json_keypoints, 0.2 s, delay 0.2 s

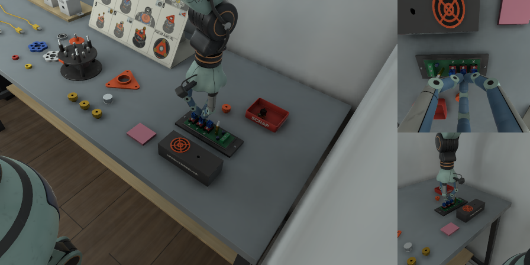R 494 -94 63, 1 0 -100, 42 91 0, 2, tips 0 -9 147, 8 4 146, -7 4 147. Base. Camera 64 -444 565, 53 44 -73, 69 -72 7
{"arm": {"points": [492.8, -93.9, 182.6, 489.0, -103.7, 62.6, 498.1, -83.8, 62.7], "thumb": [0.0, -9.5, 147.1], "index": [7.9, 4.4, 146.3], "middle": [-7.2, 4.2, 146.9]}, "base": [0.0, 0.0, 0.000]}

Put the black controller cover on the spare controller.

{"arm": {"points": [464.0, -104.1, 214.6, 439.5, -160.6, 94.4, 490.1, -47.3, 94.8], "thumb": [0.0, -60.0, 146.6], "index": [52.0, 30.4, 147.3], "middle": [-52.2, 30.2, 146.9]}, "base": [-0.2, 0.1, 0.000]}
